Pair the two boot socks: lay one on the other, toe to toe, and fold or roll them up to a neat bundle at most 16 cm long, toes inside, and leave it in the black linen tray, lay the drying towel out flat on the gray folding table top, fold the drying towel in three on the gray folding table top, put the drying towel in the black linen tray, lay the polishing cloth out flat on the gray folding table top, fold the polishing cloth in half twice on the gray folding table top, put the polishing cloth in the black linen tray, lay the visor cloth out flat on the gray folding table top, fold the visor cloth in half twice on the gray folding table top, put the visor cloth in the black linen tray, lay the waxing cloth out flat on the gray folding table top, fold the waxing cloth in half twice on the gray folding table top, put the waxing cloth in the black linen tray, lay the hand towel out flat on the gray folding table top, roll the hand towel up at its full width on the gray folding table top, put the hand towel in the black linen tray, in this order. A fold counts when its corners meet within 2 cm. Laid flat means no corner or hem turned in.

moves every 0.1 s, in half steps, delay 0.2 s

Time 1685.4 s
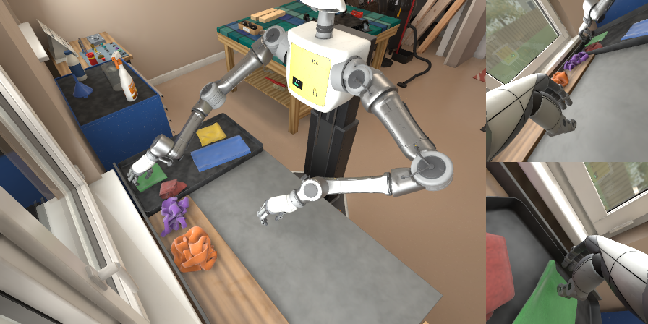C547 R359756470464592517426483435033t514525634i525574636m506575635r488574631e451689544 L510735398481598498598519503030t515472634i525426635m507426635r489426631e626663385

R505504496t501509500i500496500m500495500r500495500
Rt500502499m500498499
Rt501512496i499490497m500493498
R502498504t500501500i500498500m500498500
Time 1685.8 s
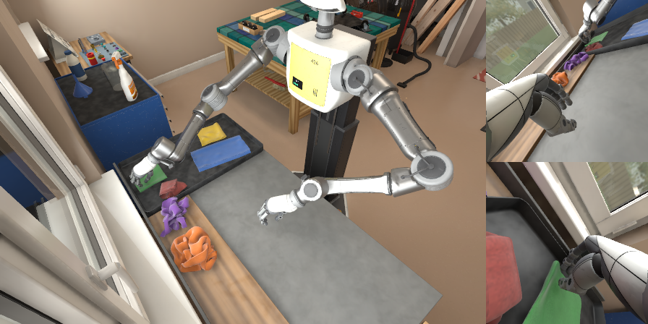C547 R360758469464592517426483435012t516536634i525564636m506565636r488565631e452690541 L510735398481598498598519503030t515472634i525426635m507426635r489426631e626663385

Rt500504499i499498499m500499500
Rt501513495i499494497m500497498
R502498504t499498502i500502501m500501501
Rt499500500i500500501m500499500
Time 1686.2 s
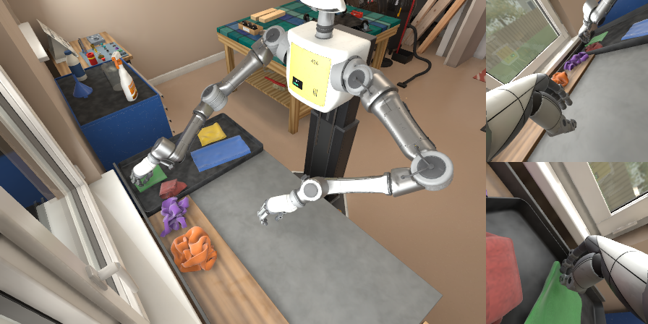C547 R360758468464592517426483435003t517541633i525560635m506561635r488562631e452690541 L510735398481598498598519503030t515472634i525426635m507426635r489426631e626663385

Rt500509496i499494498m500497499
Rt499496501i500502500m500501500
Ri501504501m500502501
hold
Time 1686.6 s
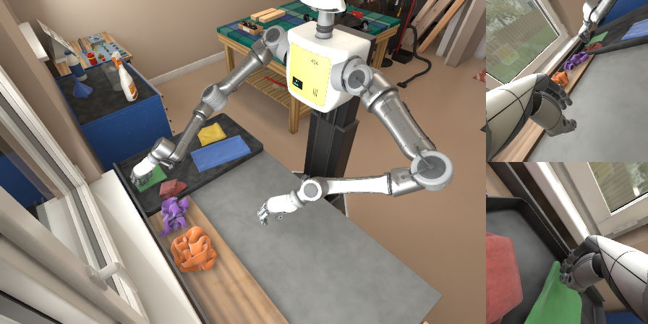C547 R360758468464592517426483435000t518545632i524558634m506560634r488562631e453690541 L510735398481598498598519503030t515472634i525426635m507426635r489426631e626663385

R504496505
hold
hold
hold
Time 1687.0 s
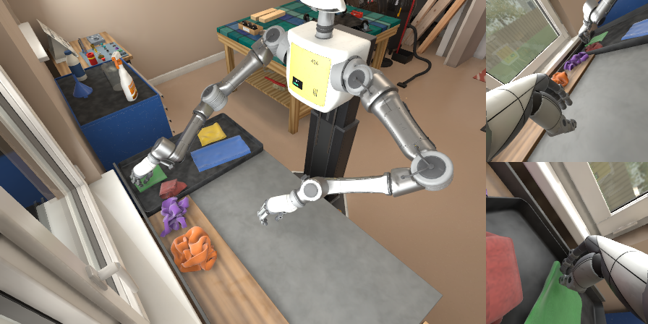C547 R360758469464592517426483435006t517539634i525562635m506561635r488562631e452690541 L510735398481598498598519503030t515472634i525426635m507426635r489426631e626663385

hold
R504498501
R504500501
R506502499
R507502497
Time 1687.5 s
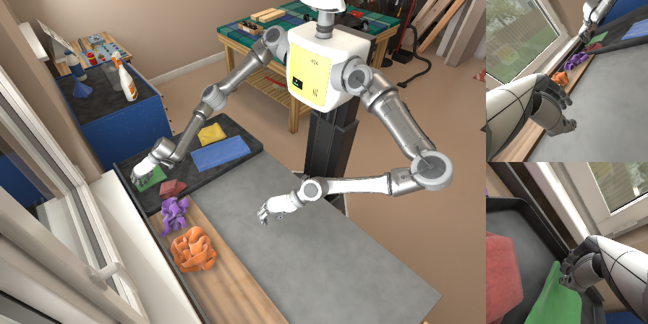C547 R360758468464592517426483435006t517539634i525562635m506561635r488562631e452690541 L510735398481598498598519503030t515472634i525426635m507426635r489426631e626663385

R507504497
R507504497e504498483
R507504497
R507502497
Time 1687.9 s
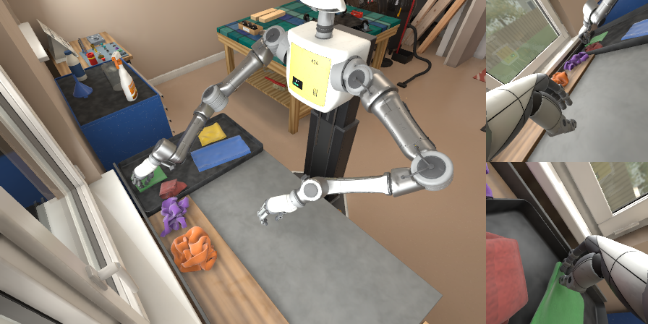C547 R361759467464592517426483435006t517539634i525562635m506561635r488562631e453690540 L510735398481598498598519503030t515472634i525426635m507426635r489426631e626663385

R507504497
R508504496
R508504496
R507506497
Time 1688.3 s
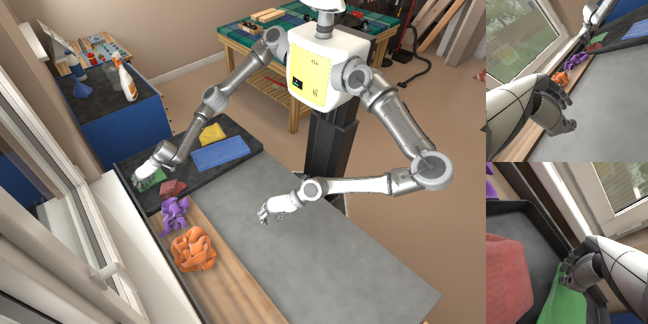C547 R362761466464592517426483435006t517539634i525562635m506561635r488562631e454690538 L510735398481598498598519503030t515472634i525426635m507426635r489426631e626663385

R506506499
R507504497
R506502499
R504502501
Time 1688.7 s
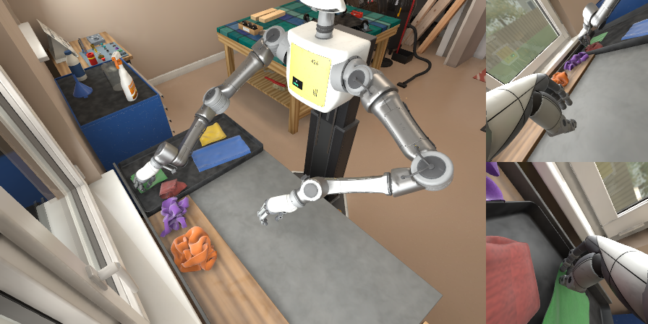C547 R363762465464592517426483435006t517539634i525562635m506561635r488562631e455691536 L510735398481598498598519503030t515472634i525426635m507426635r489426631e626663385

hold
hold
R504498505
hold
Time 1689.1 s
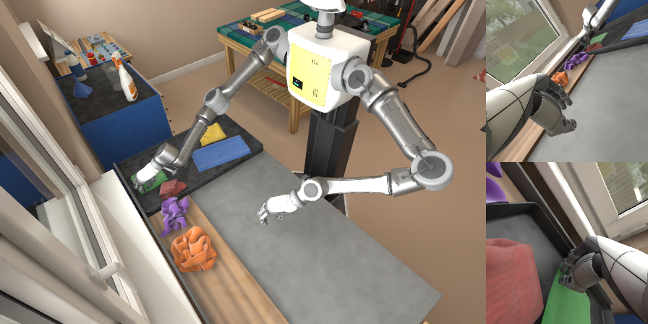C547 R363763464464592517426483435006t517539634i525562635m506561635r488562631e456691534 L510735398481598498598519503030t515472634i525426635m507426635r489426631e626663385

hold
hold
R501484506
R500470507
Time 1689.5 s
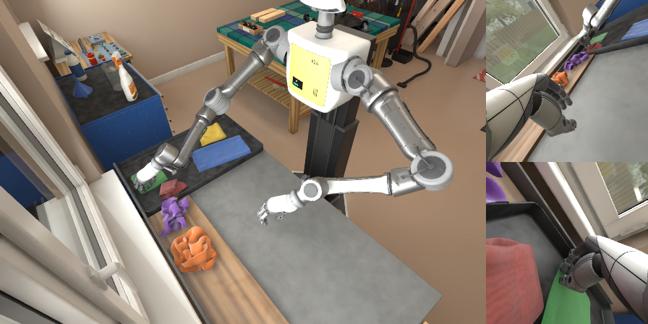C547 R363763464464592517426483435006t517540634i525562635m506561635r488562631e456691535 L510735398481598498598519503030t515472634i525426635m507426635r489426631e626663385

R501460508500494497500
R504456508497484493500
R509456509495476489500
R513458509495472487500
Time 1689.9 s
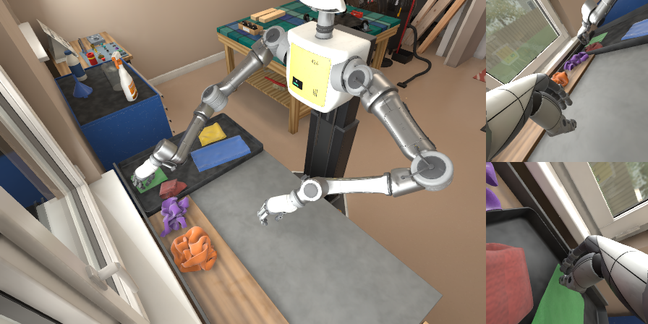C547 R363757465465592516428484433006t517539634i525562635m506561635r488562631e453690540 L510735398481598499598519503030t515472634i525426635m507426635r489426631e626663385

R520462509496470485500
R525464510496470485500
R528466512496470485500
R530468513496470485500
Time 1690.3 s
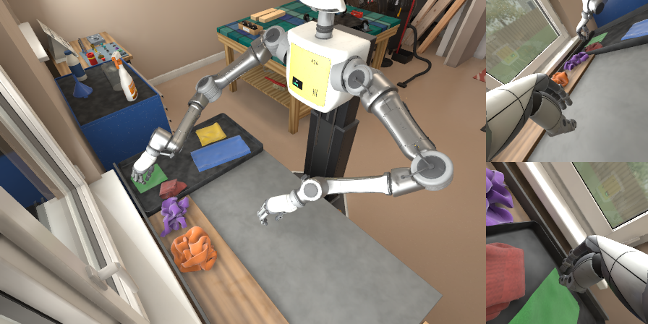C547 R367749466470595507442488420006t517539634i525562635m506561635r488562631e446684552 L510735398481598498598519503030t515472634i525426635m507426635r489426631e626663385

R530472513496470485500e474448530
R529472511496470485500
R528472510499470487500
R528474510501468488500
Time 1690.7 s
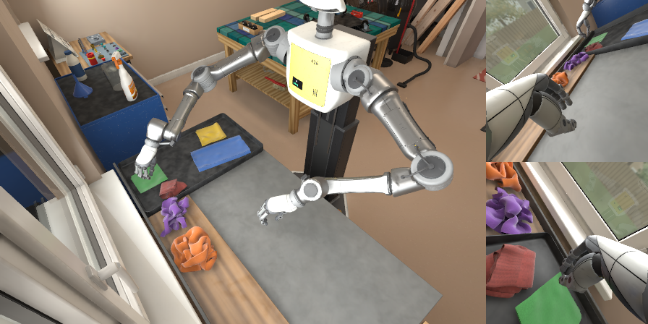C547 R373743468479598499459490409006t517539634i525562635m506561635r488562631e440676562 L510735399481598498598519503030t515472634i525426635m507426635r489426631e626663385

R529474511502468490500
R531474507501468491500
R531476507502468490500
R530476509502468490500
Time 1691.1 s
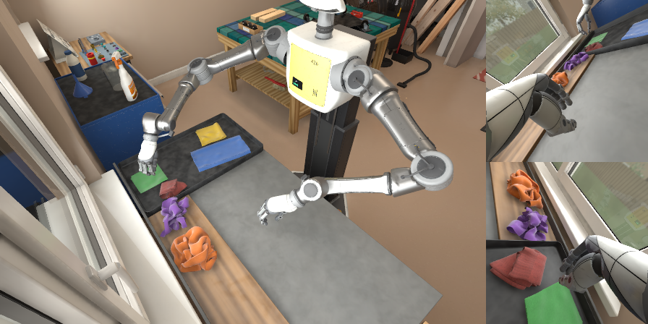C547 R378739470486599496481493402006t517539634i525562635m506561635r488562631e437667566 L510735398481598498598519503030t515472634i525426635m507426635r489426631e626663385

R531476507501468488500
R531480507501470488500
R525484506501474491500
R518488505502480494500
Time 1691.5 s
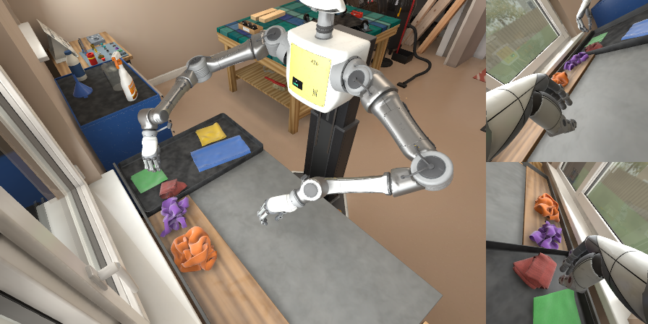C547 R385734471494600495503495400006t517539634i525562635m506561635r488562631e436664566 L510735398481598498598519503030t515472634i525426635m507426635r489426631e626663385

R512492504
hold
hold
hold
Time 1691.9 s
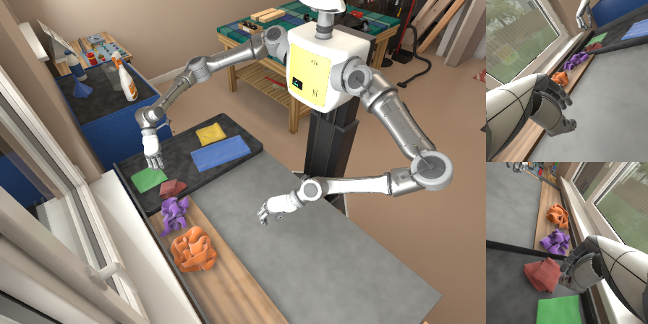C547 R388733472498600495514496401006t517539634i525562635m506561635r488562631e436664564 L510735398481598498598519503030t515472634i525426635m507426635r489426631e626663385

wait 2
R502498501
R502500501
hold
R502498501
hold
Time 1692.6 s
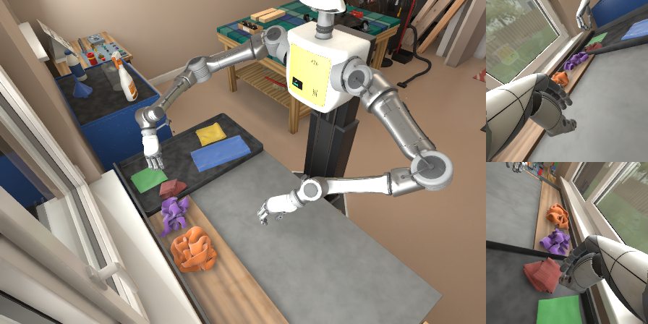C547 R388733472498600495514496401006t517539634i525562635m506561635r488562631e436664564 L510735398481598498598519503030t515472634i525426635m507426635r489426631e626663385

hold
L488498504499498504500t501496500i500503500m500504500r500504500
L471498507498494506500t500495499i500502500m500501500
L454500509498490510500t501484496i499509498m500504499
L443502511497486515500t500499500i500502500m500502500
L436502514497486515500t500496499i500503499m500503499
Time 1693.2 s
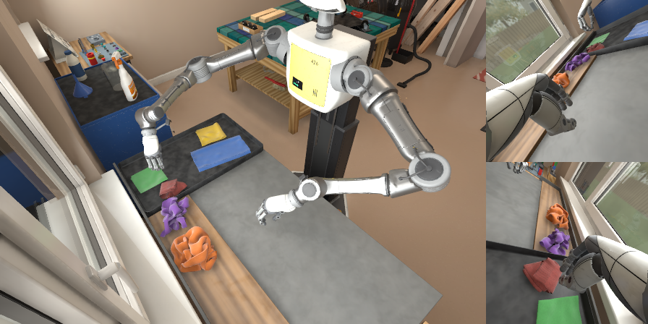C547 R388733472498600495514496401006t517539634i525562635m506561635r488562631e436664564 L507735399478598498598522505025t515470634i525428635m507428635r489429631e625666385

L437500517497486515500t500488496i499507498m499505498
L438502515496486517500t499504501i500499500m500500501
L440504516496484517500i500497501m500499501
L443504519496484517500
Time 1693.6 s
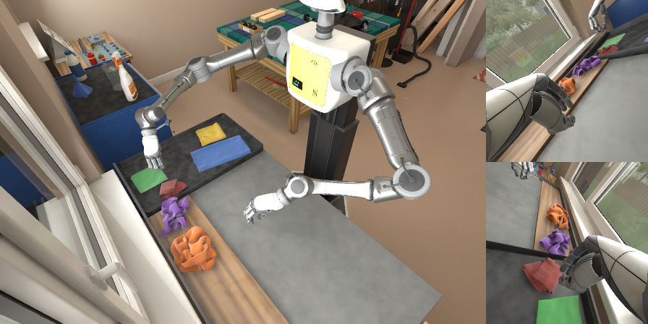C547 R388733472498600495514496401006t517539634i525562635m506561635r488562631e436664564 L494735401470595494594531513012t517461632i524433634m507431634r489430631e618682390

L443504519496486517500
L441504517496486517500
L441506517496486517500e449568555
L441506517496486517500
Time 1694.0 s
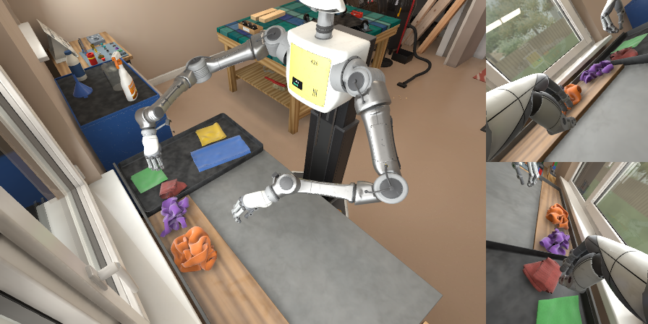C547 R388733472498600495514496401006t517539634i525562635m506561635r488562631e436664564 L481736404460591487588542522021t516468634i524431635m507431635r489430631e609699398

L440506519497484518500
L439508521502484521500
L439510523507486525500e449566586
L442512527510486527500
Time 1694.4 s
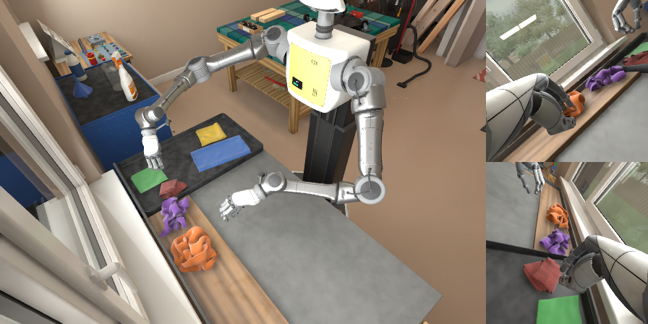C547 R388733472498600495514496401006t517539634i525562635m506561635r488562631e436664564 L468738407452585481580552530021t515468634i524431635m507430635r489430631e599712410

L442512530511486530500
L444518531511486530500e442556631
L445524530512484528500e439540626
L446528528512484528500e437522600
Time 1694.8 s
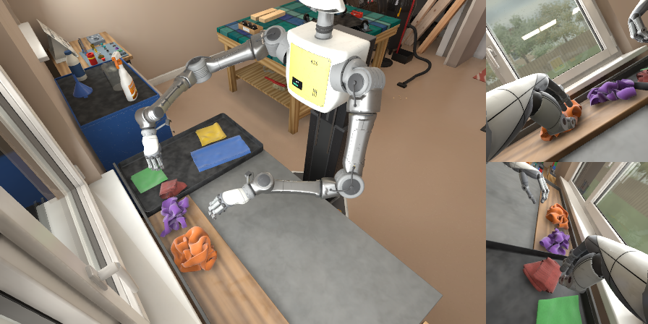C547 R388733472498600495514496401006t517539634i525562635m506561635r488562631e436664564 L454740412439577481566563542022t515468634i524430635m507430635r489430631e588726430

L448530525513486526500e439500548
L451530517513488526500
L453524504512488528500
L455522491508492520500
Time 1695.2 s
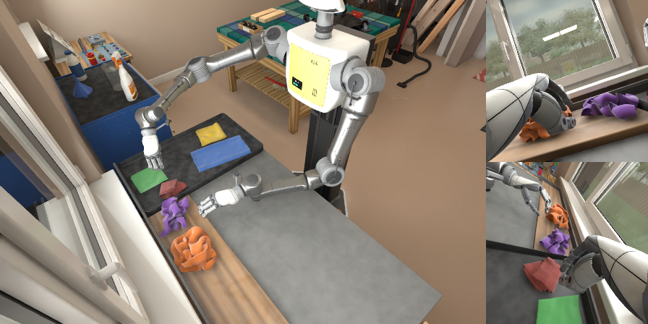C547 R388733472498600495514495401006t517539634i525562635m506561635r488562631e436664564 L442746417427565479547570554022t515468634i524430635m507430635r489430631e576731450

L454520482505498511500
L461514482
L472508485
L486502492
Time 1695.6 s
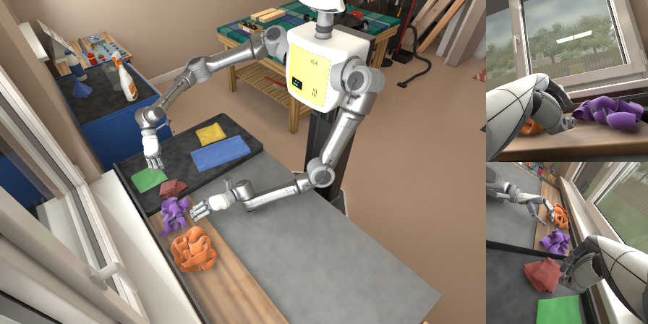C547 R388733472498600495514496401006t517539634i525562635m506561635r488562631e436664564 L431751416420555478533572561022t515468634i524430635m507430635r489430631e564724443

L498498496
hold
hold
hold
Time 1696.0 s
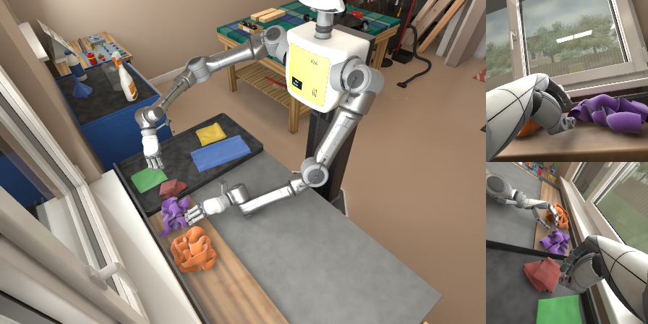C547 R388733472498600495514495401006t517539634i525562635m506561635r488562631e436664564 L427752414419555478533572561022t515468634i524430635m507430635r489430631e558721441

hold
hold
hold
L506498499
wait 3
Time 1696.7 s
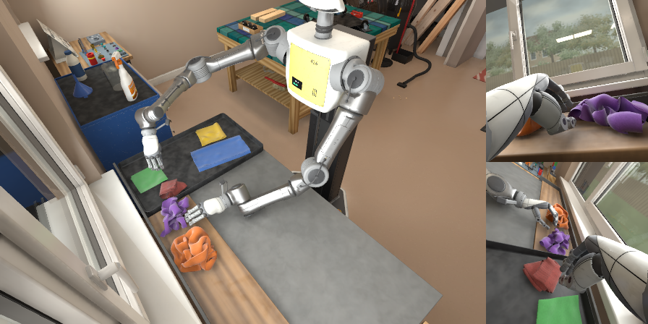C547 R388733472498600495514495401006t517539634i525562635m506561635r488562631e436664564 L427753414420555478533572561022t515468634i524430635m507430635r489430631e558721441

L500496497
L495498494
L491498491
L488498489
L488498489
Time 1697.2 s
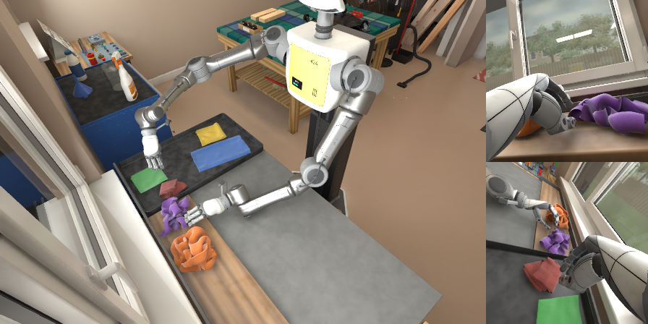C547 R388733472498600495514495401006t517539634i525562635m506561635r488562631e436664564 L426753413420555478533572561022t515468634i524430635m507430635r489430631e557720440

L487498491
L487498491
L488500489
L488500489
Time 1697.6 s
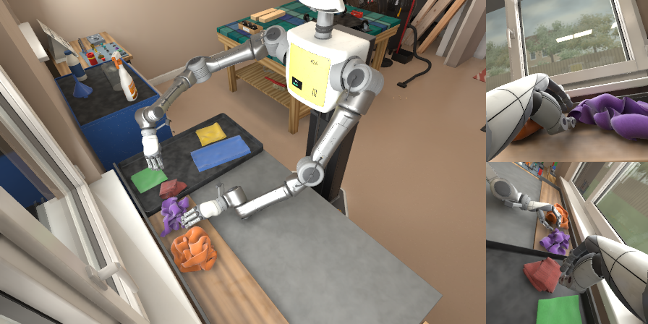C547 R388733472498600495514496401006t517539634i525562635m506561635r488562631e436664564 L423753410419555478533572561022t515468634i524430635m507430635r489430631e553717439

L488500489
L491498491
L495496494
hold
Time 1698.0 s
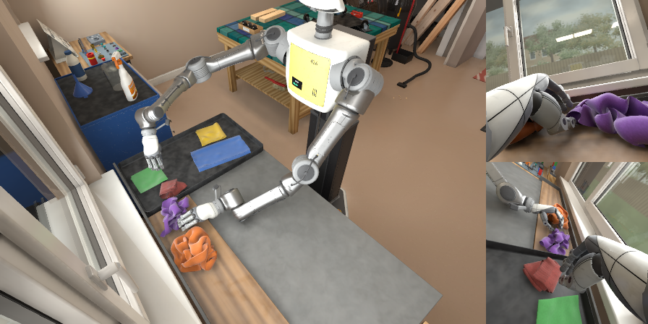C547 R388733472498600495514496401006t517539634i525562635m506561635r488562631e436664564 L420754408419555479533572561022t515468634i524430635m507430635r489430631e548713438

hold
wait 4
L506496499
hold
hold
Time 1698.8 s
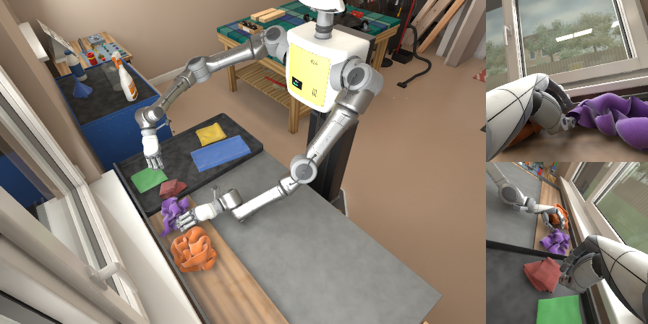C547 R388733472498600495514495401006t517539634i525562635m506561635r488562631e436664564 L419754408420555478533572561022t515468634i524430635m507430635r489430631e546712438

hold
Lt501496500i500502500m500503500r500503500
Lt501495500i500503500m500505500r500505500
Lt501495500i500503500r500505500
Lt501496500i500504500m500505500r500505500
Lt501496500m500505500r500505500
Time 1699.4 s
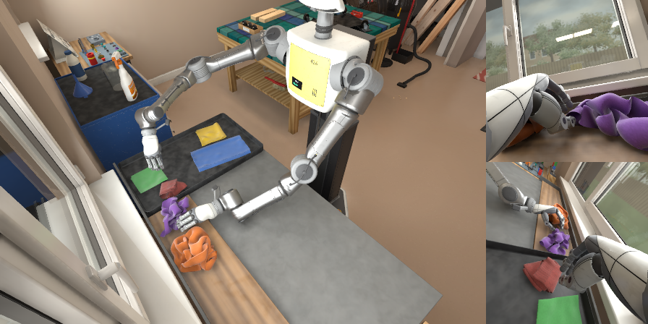C547 R388733472498600495514495401006t517539634i525562635m506561635r488562631e436664564 L419754407420555478533572561017t516466634i524432635m507433635r489432631e546712438

Lt501496500i500504500m500505500r500505500
Lt501496500i500504500m500505500r500505500
Lt501496500i500504500m500505500r500505500
Lt501496500i500504500m500505500r500505500
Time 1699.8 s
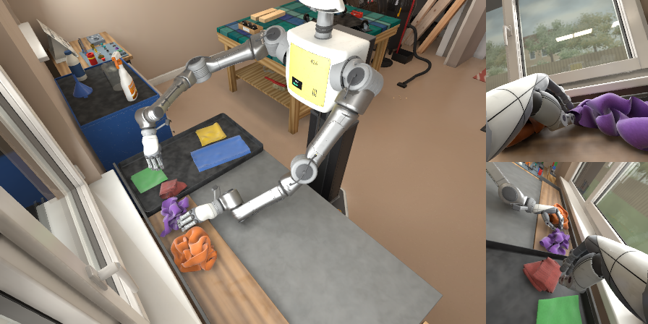C547 R388733472498600495514495401006t517539634i525562635m506561635r488562631e436664564 L419754407420555478533572561007t517460634i524436635m507439635r489439631e546712438

Lt501496500i500504500m500505500r500505500
Lt501496500i500504500m500505500r500505500
Lt501495500i500505500m500505499
Lt501494500i500505500
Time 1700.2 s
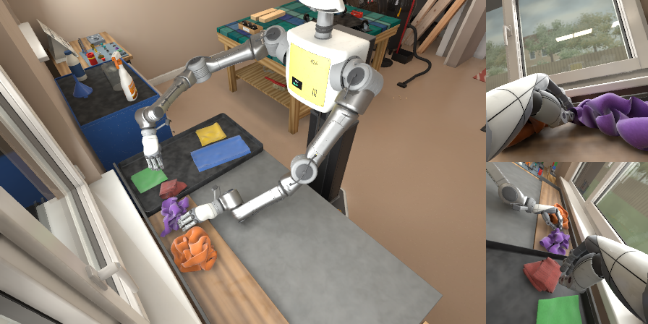C547 R388733472498600495514495401006t517539634i525562635m506561635r488562631e436664564 L419754407420555478533572561000t517457635i525441635m507444636r489445632e546712438

Lt500498499i500506499
Lt501494498i499504498
Lt502488496i499507497m499506497
Lt502483495i498508497m499506497
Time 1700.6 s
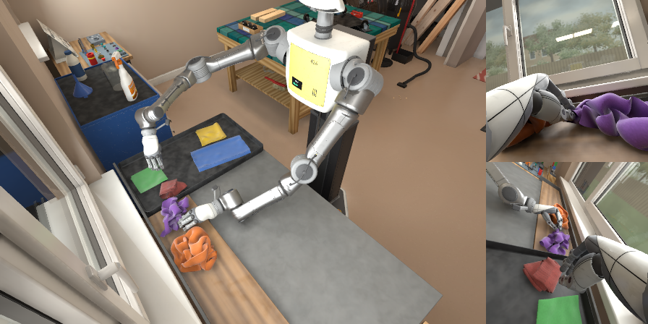C547 R388733472498600495514495401006t517539634i525562635m506561635r488562631e436664564 L419754407420555478533572561000t517457636i526443637m507445637r489448632e546712438

Lt502484495
Lt502485495
Lt502485495
Lt502485495
Lt502483494i497510496m500507497
Lt503476491i497513495m500508496
Lt503475491m499509496
Lt503475490i497514494
Lt503476490
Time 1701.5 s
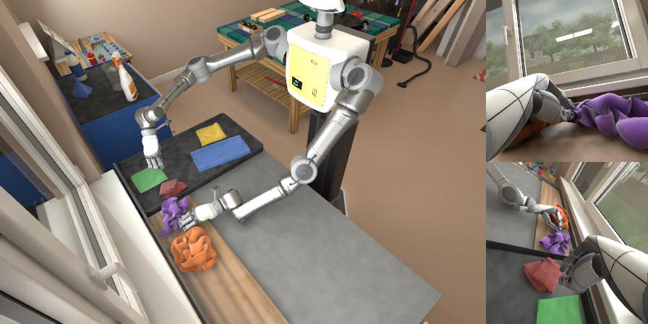C547 R388733472498600495514495401006t517539634i525562635m506561635r488562631e436664564 L419754407420555478533572561000t517456635i525444636m507447637r489448632e546712438

Lt503476490
Lt503477491i495513495
Lt503477491
Lt503477491
Lt503477490
Lt503477490
Lt503477490
Lt503477490
Lt503477490
Lt503477491
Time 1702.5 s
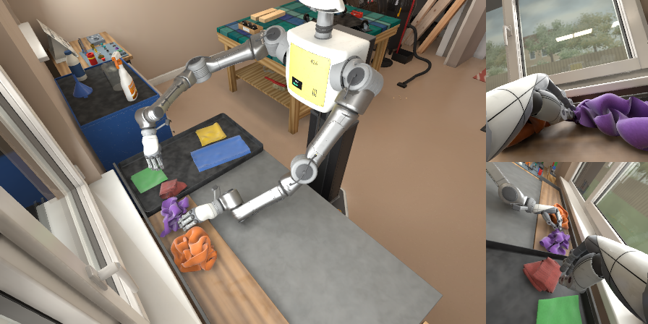C547 R388733472498600495514495401006t517539634i525562635m506561635r488562631e436664564 L419754407420555478533572561000t518455635i527443636m506447637r489448632e546712438

Lt503477491
R504496501t500498500i500502500m500502500r500502500 L503494502t503477491
R509490504500502497500t499495500i500505500m500506500r500506500 L505482503501500496500t503477490
R514480508499506494500t499492500i500509500m500509500r500509500 L505466506500500490500t503477490
R519470511500512493500t499492500i500508500m500508500r500508500e495480521 L508446510496500485500t503477490
R522462513501516488500 L508430513495502482500t503477491e522532538
R524462514501518488500 L512422511497502480500t503477491e513528548
